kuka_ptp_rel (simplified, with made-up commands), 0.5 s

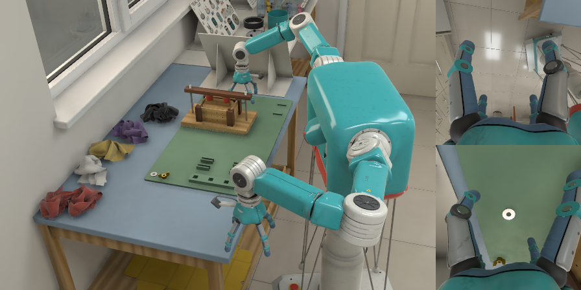R joints 12 100 -39 82 105 -63 -35, 318 -672 44, 0 0 -100, 92 38 0, 116, tips 0 -64 124, 96 0 108, 0 65 124, -95 0 110. L joints 66 92 -52 117 -77 93 -18, 384 397 217, 0 0 -100, 51 -86 0, 126, tips 0 73 123, 73 0 123, 0 -73 123, -73 0 123. Torso joints 405. Base. Camera 460 1419 1224, -1 -82 -57, -100 5 -6

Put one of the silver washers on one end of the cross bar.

R: PTP_REL {A1 0.12, A2 -1.09, A3 -0.23, A4 -0.30, A5 -0.98, A6 0.33, A7 0.37}
R: GRIP(84.1)
R: SET_thumb({thumb_x 0.0, thumb_y 9.6, thumb_z 0.2})
R: SET_middle({middle_x 0.0, middle_y -16.6, middle_z 0.0})
